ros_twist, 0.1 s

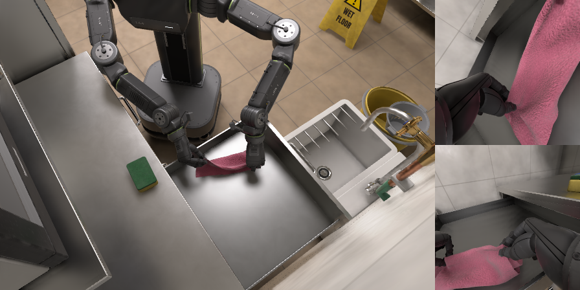R 611 286 77, 1 75 -66, 100 2 3, 0, tips 13 32 106, 19 41 105, 7 42 107, -8 36 47, -18 35 43. L 573 457 21, 1 17 -99, -100 -9 -3, 0, tips 14 -32 105, 22 -41 105, 6 -40 106, -9 -35 48, -19 -34 44. Camera 1042 416 1141, -42 -8 -90, -18 98 0

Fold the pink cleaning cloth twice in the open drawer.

right_twist: {linear: {x: 0.027, y: -0.004, z: -0.001}, angular: {x: 0.10, y: -0.01, z: -0.15}}
right_gripper: {position: 0.000}
right_thumb: {thumb_x: 0.000, thumb_y: 0.000, thumb_z: 0.000}
right_index: {index_x: 0.000, index_y: 0.000, index_z: 0.000}
right_middle: {middle_x: 0.000, middle_y: 0.000, middle_z: 0.000}
right_ring: {ring_x: 0.000, ring_y: 0.000, ring_z: 0.000}
right_little: {little_x: 0.000, little_y: 0.000, little_z: 0.000}
left_twist: {linear: {x: 0.142, y: -0.004, z: -0.008}, angular: {x: -0.04, y: 0.01, z: -0.55}}
left_gripper: {position: 0.000}
left_thumb: {thumb_x: 0.002, thumb_y: -0.016, thumb_z: -0.004}
left_index: {index_x: 0.000, index_y: 0.000, index_z: 0.000}
left_middle: {middle_x: 0.000, middle_y: 0.000, middle_z: 0.000}
left_ring: {ring_x: 0.000, ring_y: 0.000, ring_z: 0.000}
left_little: {little_x: 0.000, little_y: 0.000, little_z: 0.000}
